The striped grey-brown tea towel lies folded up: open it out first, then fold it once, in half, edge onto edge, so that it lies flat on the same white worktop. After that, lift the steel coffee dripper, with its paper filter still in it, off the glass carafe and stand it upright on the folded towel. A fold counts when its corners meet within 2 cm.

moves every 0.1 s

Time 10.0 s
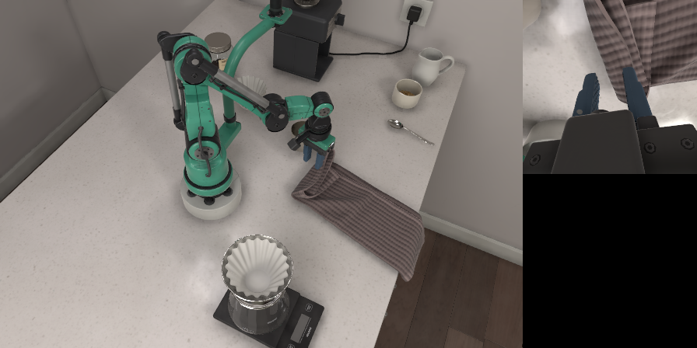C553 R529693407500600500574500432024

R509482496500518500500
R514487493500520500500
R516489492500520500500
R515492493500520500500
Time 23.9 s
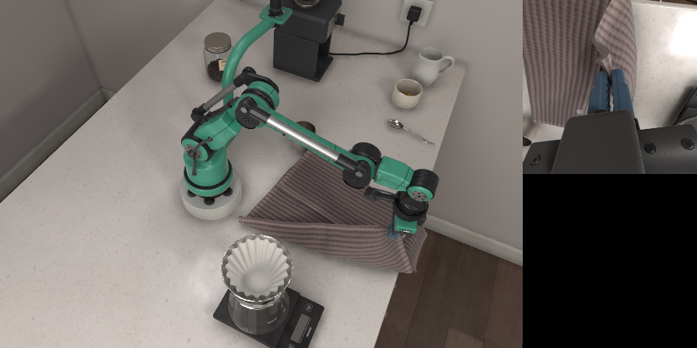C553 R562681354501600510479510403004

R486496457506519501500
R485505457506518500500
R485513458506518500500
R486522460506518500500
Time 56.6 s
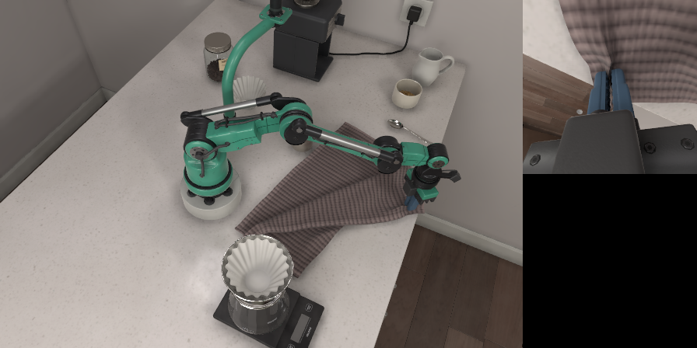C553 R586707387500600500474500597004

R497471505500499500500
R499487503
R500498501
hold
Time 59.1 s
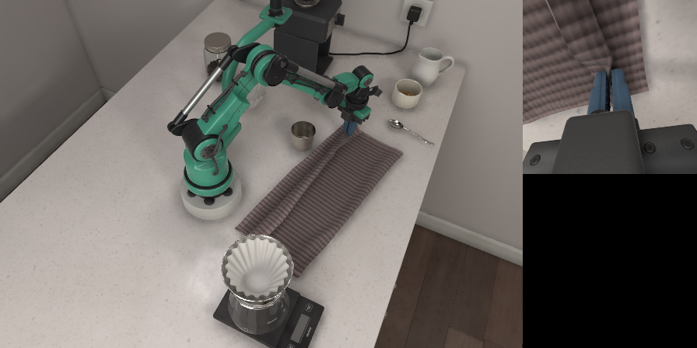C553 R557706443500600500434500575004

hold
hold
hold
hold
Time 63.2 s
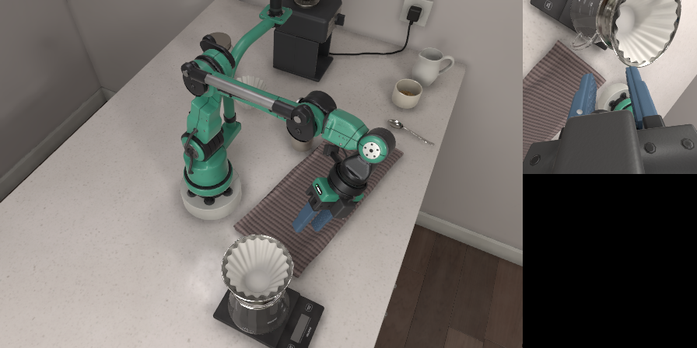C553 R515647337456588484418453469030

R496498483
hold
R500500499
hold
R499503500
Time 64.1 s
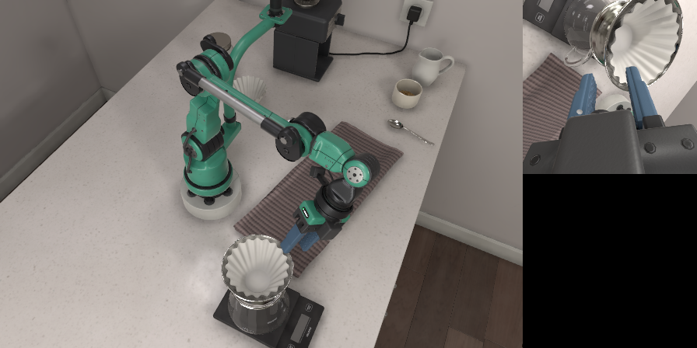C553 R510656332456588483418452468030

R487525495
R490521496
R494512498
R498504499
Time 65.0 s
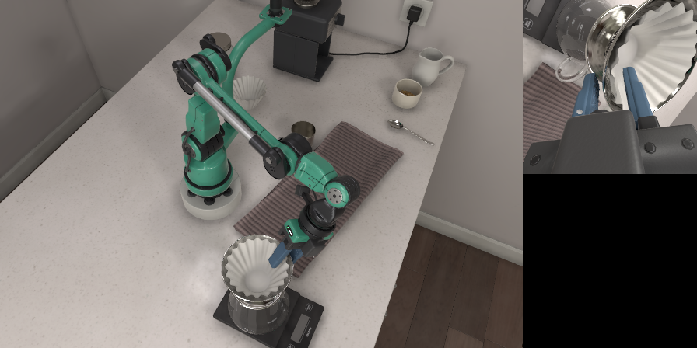C553 R506665331456588483418452468013

hold
hold
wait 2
R500499500
R500494500
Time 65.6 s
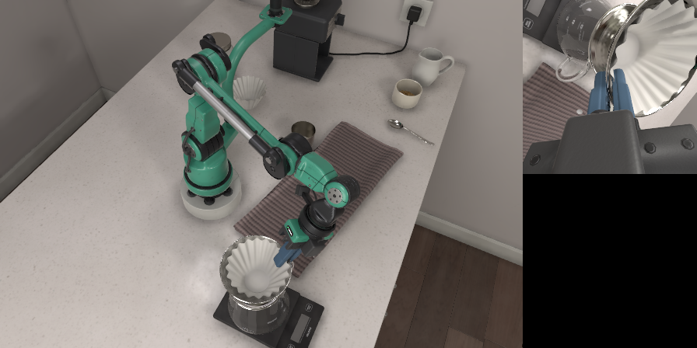C553 R506665331456588483418453468004

R500488500
R500480500
R500476500
R500483500
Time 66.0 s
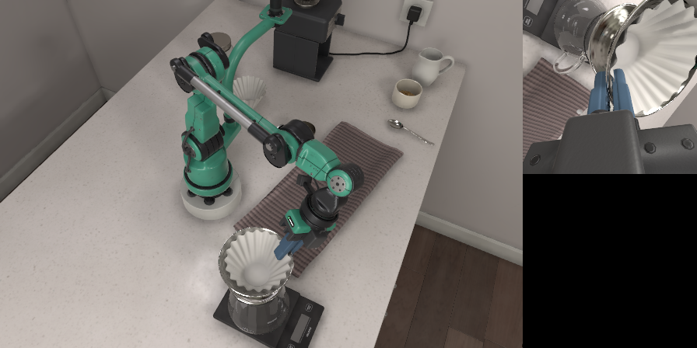C553 R506656331456588483418453468004

hold
hold
hold
R502499509500496500500
R505498520500491500500
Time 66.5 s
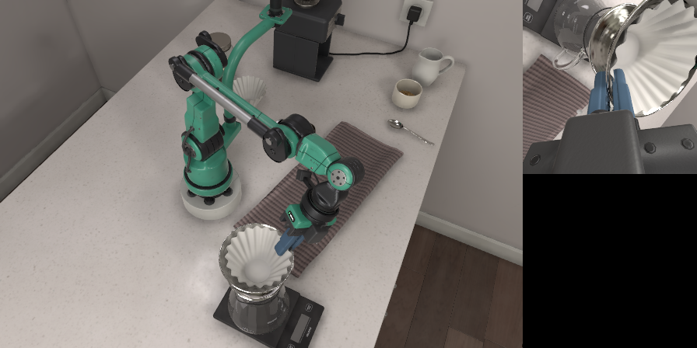C553 R506656332456588482419453466004

R509498531500486500500
R511498539500482500500
R512498543500481500500
R512498543500481501500
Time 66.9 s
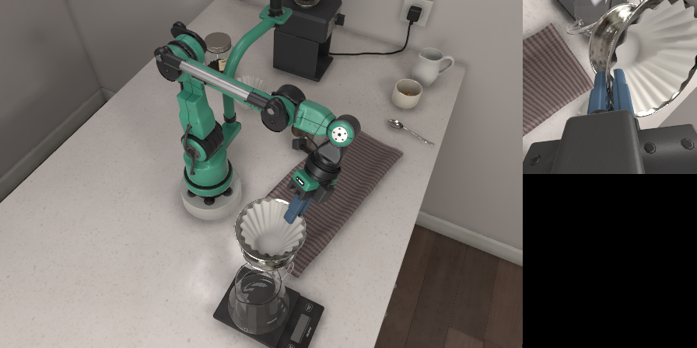C553 R511655349463588471430453446004

R512501543500480501500
R511504542500481500500
R512510544500481500500
R513516545500481500500
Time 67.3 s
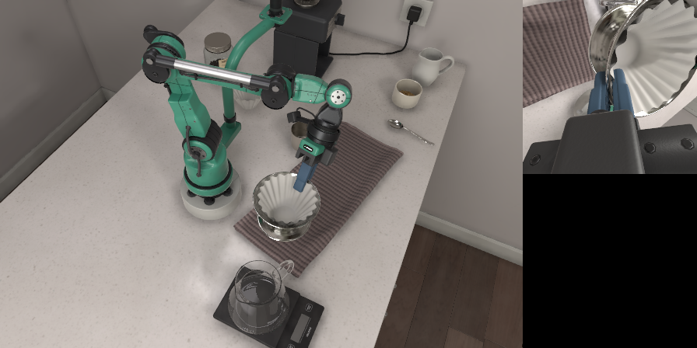C553 R516658366472588461448452430004

R513522546501480500500
R513524545501480500500
R513526544500481500500
R513527545500481500500
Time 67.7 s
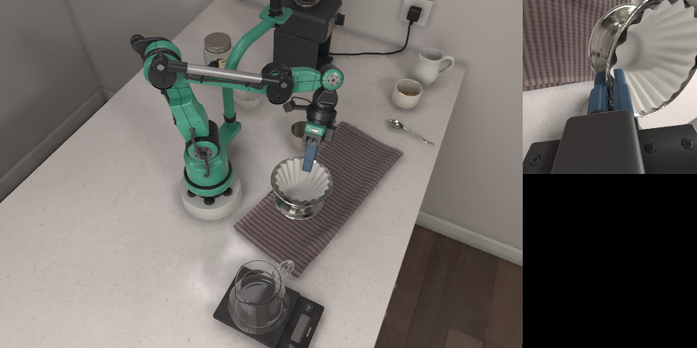C553 R522668384484588455469452418004

R513527545500481500500
R513526544500481500500
R512526541501480500500
R510528535501482501500
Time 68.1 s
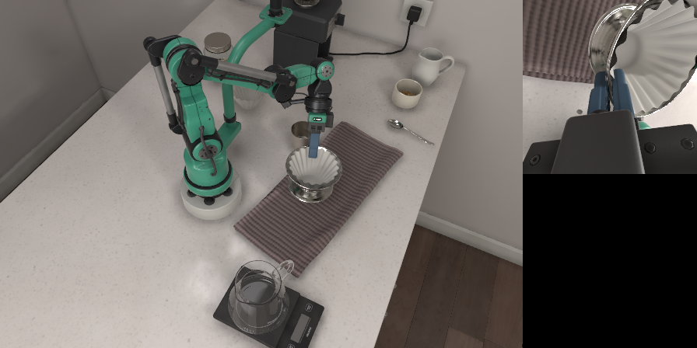C553 R527679401497588453493452412004

R508536526500488501500
R505542517500495500500
R502536509
R500524504
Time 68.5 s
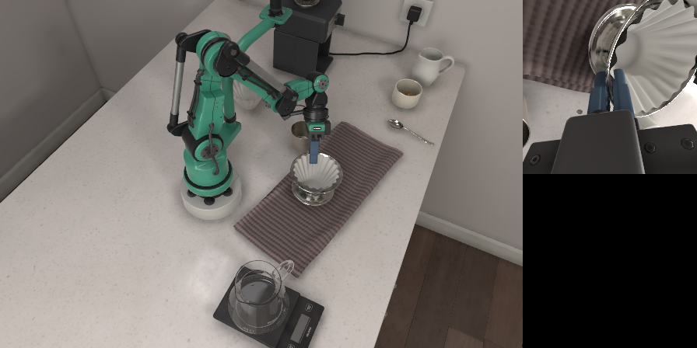C553 R529694408500588452500452412004

R500514501
R500508500500500500526
hold
R500501500
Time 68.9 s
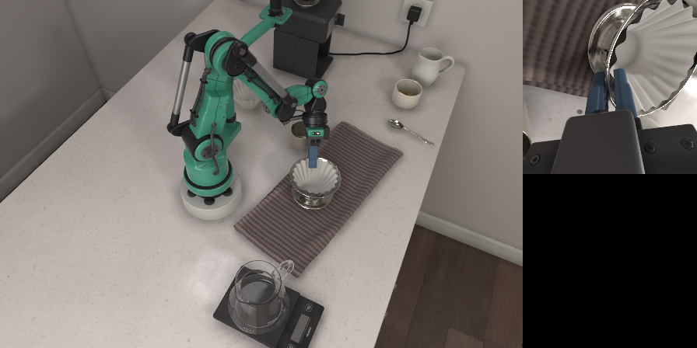C553 R529697408500588453500453412007

hold
hold
hold
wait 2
R500494503
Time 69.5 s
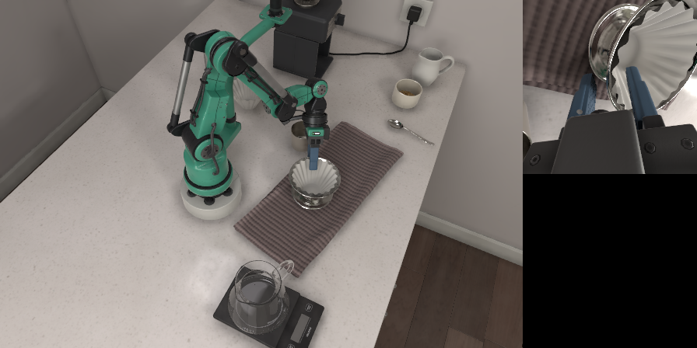C553 R529697408500588452500452412030

R500486507
R500479511
R500474514
R500466514
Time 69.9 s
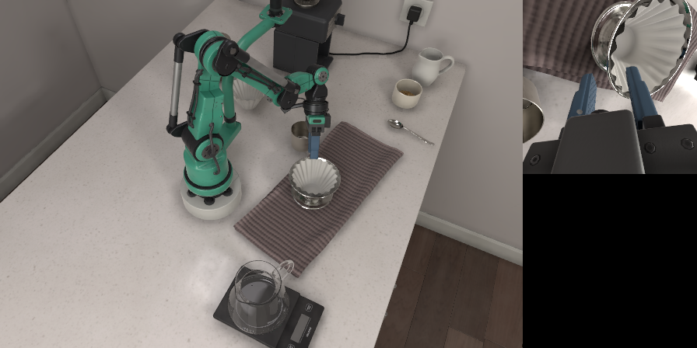C553 R529690411500588453500453412030

R500461513
R500456511
R500456510
R500463508
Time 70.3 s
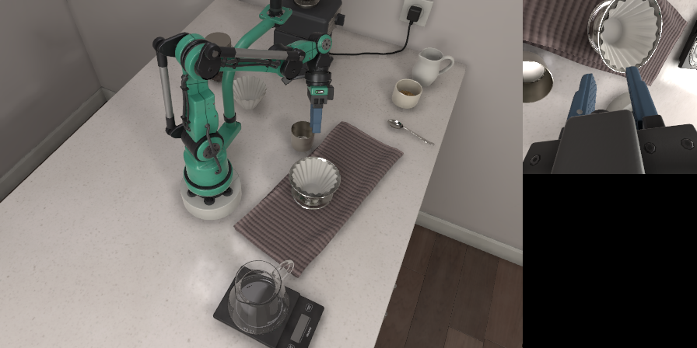C553 R529672417500588453500453412030

R500474506
R500486503
hold
hold
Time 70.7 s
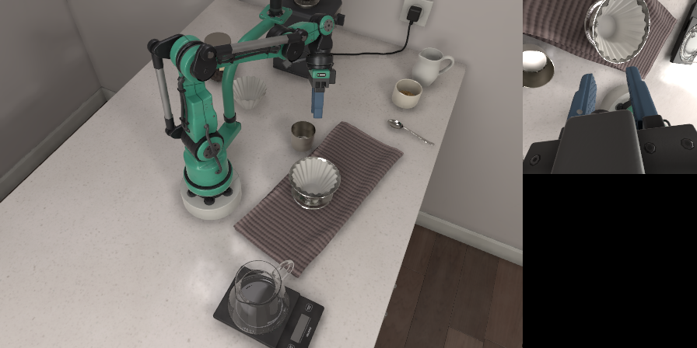C553 R529664418500588453500453412030

hold
hold
hold
hold
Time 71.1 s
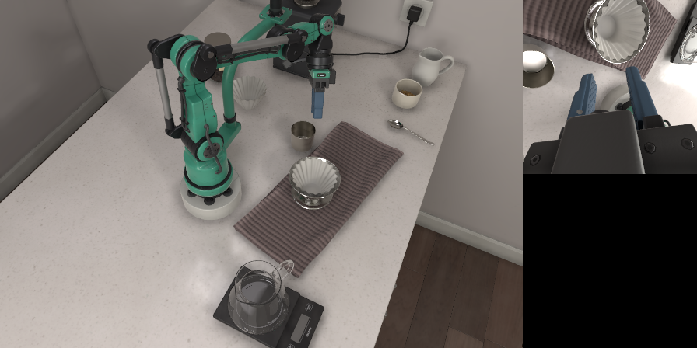C553 R529664418500588452500452412030

hold
hold
hold
hold
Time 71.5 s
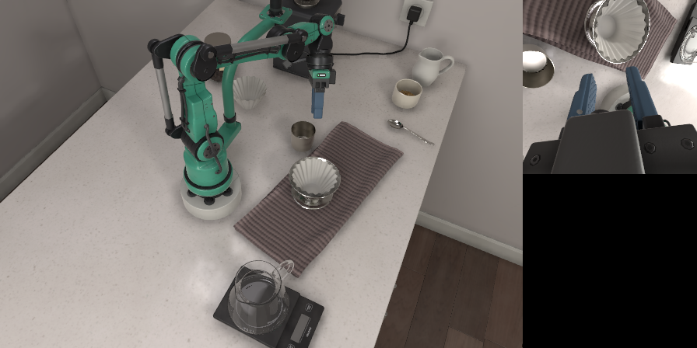C553 R529664418500588452500452412030

done
